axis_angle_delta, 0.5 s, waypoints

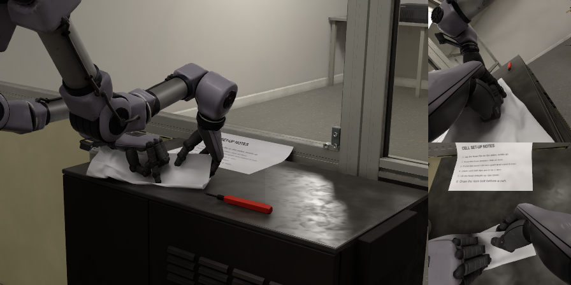R 567 -72 40, -39 60 -69, 80 -15 -58, 12, tips 20 39 125, 21 52 123, 5 79 125, -14 78 122, -34 78 110. L 513 -42 12, 10 -54 -84, -15 82 -55, 0, tips 21 -44 80, 20 -47 125, 5 -43 74, -11 -40 66, -27 -38 60. Base. Camera -658 -1145 515, 76 60 -25, 63 -78 1

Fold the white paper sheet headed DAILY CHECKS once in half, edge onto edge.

right position: 1.3 -1.3 1.8; rotation: -0.20 -0.54 0.82 5.4; gripper: 5.3; thumb: -0.5 -2.7 0.0; index: 0.3 2.9 0.3; middle: 0.0 0.3 0.0; ring: 0.0 0.3 0.0; little: -0.1 0.4 -0.1
left position: -0.1 0.0 -0.1; thumb: 0.1 -0.1 0.0; index: 0.0 0.0 0.0; middle: 0.0 0.0 0.0; ring: 0.0 0.0 0.0; little: 0.0 0.0 0.0
base: 0.0 0.0 0.0
